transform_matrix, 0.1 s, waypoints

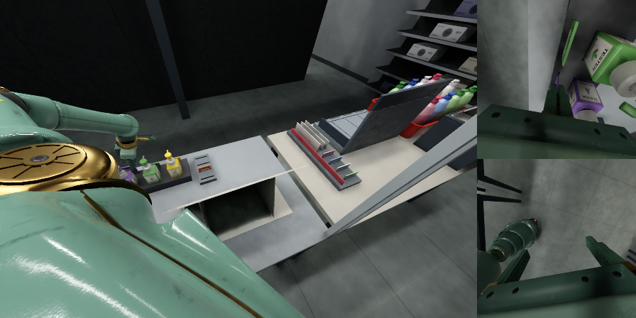R 199 -583 439, 0 0 -100, 0 -100 0, 110. L 150 687 94, -27 15 -95, -49 -87 1, 3. Base. Head 39 49. Camera 105 50 639, 51 42 -75, 63 -77 0
right matrix: 1.000 0.000 -0.003 0.199 0.000 -1.000 -0.001 -0.583 -0.003 0.001 -1.000 0.439; gripper: 0.110
left matrix: 0.826 -0.494 -0.271 0.150 -0.472 -0.870 0.146 0.687 -0.307 0.007 -0.952 0.094; gripper: 0.003
base: 0.000 0.000 0.000
head: 0.686 0.851

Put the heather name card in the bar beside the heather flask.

right matrix: 1.000 0.000 0.000 0.199 0.000 -1.000 -0.002 -0.583 0.000 0.002 -1.000 0.439
left matrix: 0.816 -0.500 -0.290 0.150 -0.473 -0.866 0.162 0.688 -0.332 0.005 -0.943 0.084; gripper: 0.000
head: 0.668 0.846
